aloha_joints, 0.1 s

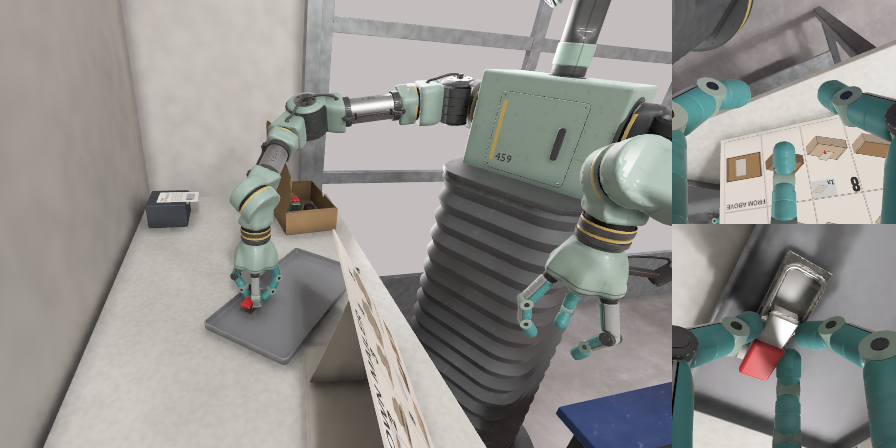R joints 80 40 -108 76 -113 77 80, 557 -298 24, 0 0 -100, -43 90 0, 21, tips 0 -24 146, 13 10 143, -11 10 143. L joints 81 51 -78 133 -132 120 110, 367 211 201, 0 -1 -100, 35 94 -1, 52, tips 0 34 147, 30 -17 147, -30 -17 147. Torso joints 464. Base. Camera 895 287 549, -62 -65 -44, -75 66 8
[1.409, 0.886, -1.364, 2.321, -2.305, 2.090, 1.928, 0.37, 0.000, 0.034, 0.147, 0.030, -0.017, 0.147, -0.030, -0.017, 0.147, 1.403, 0.692, -1.879, 1.320, -1.978, 1.338, 1.400, 0.15, 0.000, -0.024, 0.146, 0.013, 0.010, 0.143, -0.011, 0.010, 0.143, 0.464, 0.000, 0.000, 0.000]

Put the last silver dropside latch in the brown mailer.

[1.409, 0.887, -1.364, 2.322, -2.306, 2.090, 1.928, 0.37, 0.000, 0.034, 0.147, 0.030, -0.017, 0.147, -0.030, -0.017, 0.147, 1.437, 0.706, -1.881, 1.353, -1.979, 1.367, 1.403, 0.02, 0.000, -0.010, 0.141, 0.005, 0.003, 0.139, -0.004, 0.002, 0.139, 0.464, 0.000, 0.000, 0.000]
